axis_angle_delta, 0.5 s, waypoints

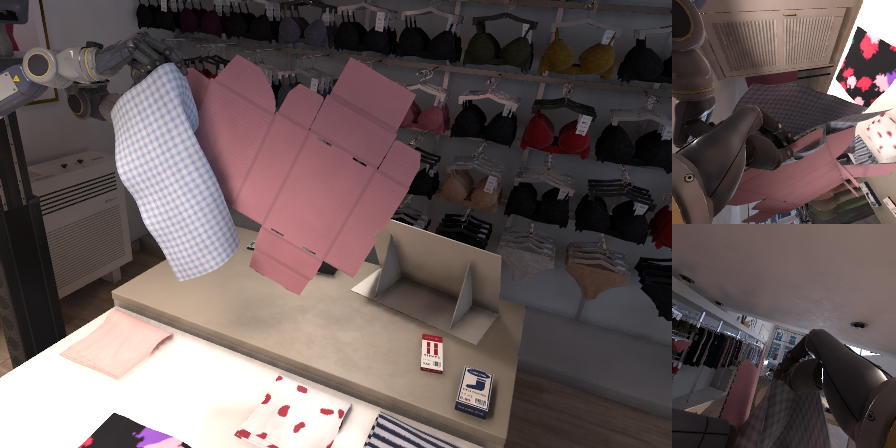R 748 -73 685, 72 54 -45, 52 2 86, 0, tips 9 45 123, 20 37 120, 6 57 130, -10 43 56, -22 42 51. L 677 -41 559, 82 6 -58, -11 99 -5, 0, tips 15 -39 125, 25 -52 126, 5 -52 123, -10 -43 56, -22 -42 51. Base. Camera 1460 -783 820, -40 82 -41, 88 46 7

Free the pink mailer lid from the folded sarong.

right position: -0.3 1.7 -1.7; rotation: -0.03 1.00 0.01 3.1; thumb: 0.8 1.6 -0.6; index: 0.1 0.1 0.1; middle: -0.1 -1.8 -1.0; ring: 0.0 0.0 0.0; little: 0.0 0.0 0.0
left position: -0.1 2.2 0.3; rotation: 0.50 -0.82 0.28 0.3; thumb: 0.3 -2.7 -1.3; index: -0.4 1.2 -0.5; middle: 0.0 1.0 -0.6; ring: 0.0 0.0 0.0; little: 0.0 0.0 0.0
base: 0.0 0.0 0.0
